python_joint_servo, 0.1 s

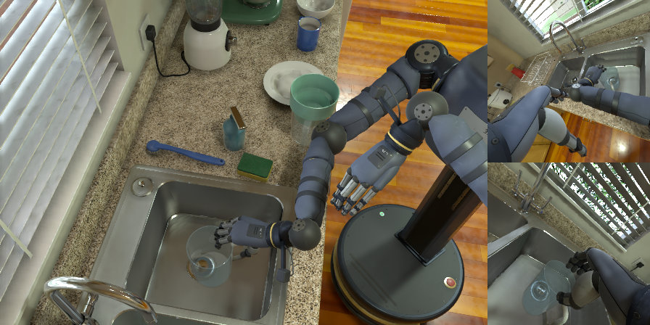R joints 69 5 -62 53 -1 -94 85, 745 -167 971, 23 -28 -93, 61 -71 36, 51, tips 15 14 125, 20 80 126, 3 79 125, -12 80 121, -28 86 110. L joints 112 13 -78 94 76 -99 79, 508 -35 1219, 0 0 -100, -100 0 0, 96, tips 15 12 123, 21 -106 124, 4 -106 125, -13 -107 122, -28 -104 102. Torso joints 703. Camera 1008 238 2028, -34 -47 -81, -82 57 1
right.servo_j([1.198, 0.091, -1.083, 0.932, -0.019, -1.642, 1.476])
right.gripper.move(0.051)
right.move_thumb(0.015, 0.014, 0.125)
right.move_index(0.020, 0.080, 0.126)
right.move_middle(0.003, 0.079, 0.125)
right.move_ring(-0.012, 0.080, 0.121)
right.move_little(-0.028, 0.086, 0.110)
left.servo_j([1.962, 0.218, -1.363, 1.646, 1.332, -1.736, 1.385])
left.gripper.move(0.096)
left.move_thumb(0.015, 0.012, 0.123)
left.move_index(0.021, -0.106, 0.124)
left.move_middle(0.004, -0.106, 0.125)
left.move_ring(-0.013, -0.107, 0.122)
left.move_little(-0.028, -0.104, 0.102)
torso.move(0.703)

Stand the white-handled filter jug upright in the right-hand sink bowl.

right.servo_j([1.248, 0.095, -1.098, 0.998, 0.023, -1.730, 1.457])
right.gripper.move(0.052)
right.move_thumb(0.015, 0.013, 0.125)
right.move_index(0.020, 0.081, 0.126)
right.move_middle(0.004, 0.080, 0.125)
right.move_ring(-0.012, 0.081, 0.121)
right.move_little(-0.028, 0.083, 0.109)
left.servo_j([1.962, 0.218, -1.363, 1.645, 1.332, -1.737, 1.384])
